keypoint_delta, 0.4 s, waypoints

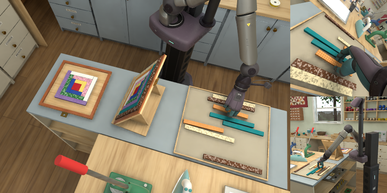R 442 982 422, 0 100 0, -34 0 -94, 17, tips 15 31 124, 23 63 125, 7 63 125, -10 40 59, -21 40 53. Base. Camera 1894, 1 89 45, 100 -1 0

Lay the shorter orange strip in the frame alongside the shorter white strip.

R500457501496501485506501513t502512496i499494498m500494498r500501498l500501499 B500500500
